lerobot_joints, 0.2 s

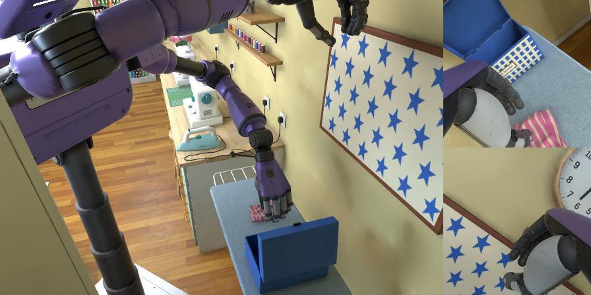R joints 113 -21 -85 53 64 -43 47, 790 507 1716, 38 37 -85, 60 60 53, 31, tips 26 54 218, 37 110 219, 7 110 219, -22 111 213, -48 114 191. L joints 20 64 -51 105 66 -35 -16, 596 449 932, 0 3 -100, -69 72 2, 51, tips 26 -43 217, 37 -120 219, 7 -120 219, -22 -121 213, -48 -125 191. Torso joints 788. Camera 1003 -496 1944, -47 70 -54, 85 52 -6
{"right_j1.pos": 113.1, "right_j2.pos": -20.8, "right_j3.pos": -85.1, "right_j4.pos": 52.6, "right_j5.pos": 64.4, "right_j6.pos": -43.5, "right_j7.pos": 47.4, "right_grip.pos": 18, "right_thumb_x.pos": 26.1, "right_thumb_y.pos": 53.5, "right_thumb_z.pos": 217.5, "right_index_x.pos": 36.6, "right_index_y.pos": 110.3, "right_index_z.pos": 219.3, "right_middle_x.pos": 6.8, "right_middle_y.pos": 110.5, "right_middle_z.pos": 219.5, "right_ring_x.pos": -21.8, "right_ring_y.pos": 110.8, "right_ring_z.pos": 213.1, "right_little_x.pos": -48.2, "right_little_y.pos": 114.5, "right_little_z.pos": 191.4, "left_j1.pos": 20.2, "left_j2.pos": 64.5, "left_j3.pos": -50.8, "left_j4.pos": 104.8, "left_j5.pos": 66.2, "left_j6.pos": -35.4, "left_j7.pos": -16.4, "left_grip.pos": 30, "left_thumb_x.pos": 26.0, "left_thumb_y.pos": -43.4, "left_thumb_z.pos": 217.4, "left_index_x.pos": 36.6, "left_index_y.pos": -120.1, "left_index_z.pos": 219.4, "left_middle_x.pos": 7.2, "left_middle_y.pos": -120.5, "left_middle_z.pos": 219.4, "left_ring_x.pos": -21.6, "left_ring_y.pos": -120.9, "left_ring_z.pos": 212.8, "left_little_x.pos": -48.0, "left_little_y.pos": -125.0, "left_little_z.pos": 191.0, "t1.pos": 787.8}

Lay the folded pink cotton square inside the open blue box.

{"right_j1.pos": 113.1, "right_j2.pos": -20.8, "right_j3.pos": -85.1, "right_j4.pos": 52.6, "right_j5.pos": 64.5, "right_j6.pos": -43.5, "right_j7.pos": 47.3, "right_grip.pos": 18, "right_thumb_x.pos": 26.1, "right_thumb_y.pos": 53.3, "right_thumb_z.pos": 217.5, "right_index_x.pos": 36.6, "right_index_y.pos": 110.3, "right_index_z.pos": 219.3, "right_middle_x.pos": 6.7, "right_middle_y.pos": 111.2, "right_middle_z.pos": 219.1, "right_ring_x.pos": -21.9, "right_ring_y.pos": 110.4, "right_ring_z.pos": 212.8, "right_little_x.pos": -48.2, "right_little_y.pos": 113.9, "right_little_z.pos": 191.4, "left_j1.pos": 20.2, "left_j2.pos": 63.5, "left_j3.pos": -51.2, "left_j4.pos": 103.7, "left_j5.pos": 65.8, "left_j6.pos": -35.4, "left_j7.pos": -17.0, "left_grip.pos": 30, "left_thumb_x.pos": 26.2, "left_thumb_y.pos": -43.6, "left_thumb_z.pos": 217.4, "left_index_x.pos": 36.6, "left_index_y.pos": -120.2, "left_index_z.pos": 219.4, "left_middle_x.pos": 7.3, "left_middle_y.pos": -120.5, "left_middle_z.pos": 219.4, "left_ring_x.pos": -21.6, "left_ring_y.pos": -121.1, "left_ring_z.pos": 212.8, "left_little_x.pos": -48.0, "left_little_y.pos": -125.1, "left_little_z.pos": 191.0, "t1.pos": 787.7}
